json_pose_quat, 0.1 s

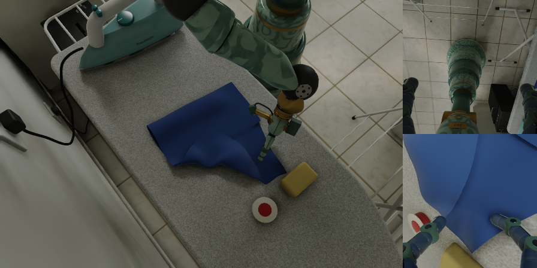R 317 -417 902, 23 -51 -83, -34 75 -56, 38, tips 0 -26 96, 0 23 96. L 357 -25 1234, 0 0 -100, 0 -100 0, 83, tips 0 50 96, 0 -49 97. Camera 383 -651 1533, -27 23 -94, 63 77 1
{"right": {"position": [0.317, -0.417, 0.902], "rotation": [0.061, -0.200, 0.934, -0.289], "gripper": 0.038, "thumb": [0.000, -0.026, 0.096], "index": [0.000, 0.023, 0.096]}, "left": {"position": [0.357, -0.025, 1.234], "rotation": [0.001, -1.000, 0.000, 0.001], "gripper": 0.083, "thumb": [0.000, 0.050, 0.096], "index": [0.000, -0.049, 0.097]}}

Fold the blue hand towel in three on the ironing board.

{"right": {"position": [0.320, -0.404, 0.902], "gripper": 0.043, "thumb": [0.000, -0.025, 0.096], "index": [0.000, 0.029, 0.096]}, "left": {"rotation": [0.002, -1.000, 0.000, 0.001]}}
